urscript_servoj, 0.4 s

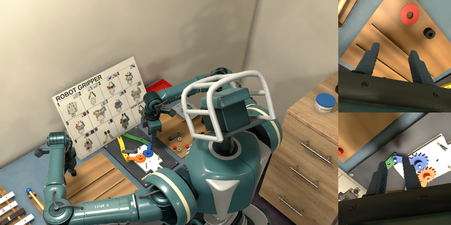R joints 86 25 -94 97 -94 84 4, 450 -63 76, 0 1 -100, -93 38 0, 27. L joints 84 60 -85 94 -93 90 -115, 479 337 108, 0 0 -100, 51 -86 0, 52. Torso joints 379. Base. Camera -429 694 1386, 51 -49 -71, -67 -74 3
servoj([1.5025, 0.4374, -1.6404, 1.6903, -1.6449, 1.4737, 0.0751]) # right
rq_move(192) # right
servoj([1.4594, 1.0518, -1.4767, 1.6475, -1.6234, 1.5760, -2.0148]) # left
rq_move(134) # left
set_torso([0.379])
set_base([0.000, 0.000, 0.0000])

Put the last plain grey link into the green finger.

servoj([1.4990, 0.6844, -1.6582, 1.8716, -1.6597, 1.4607, -0.2664]) # right
rq_move(201) # right
set_base([0.000, 0.000, 0.0001])
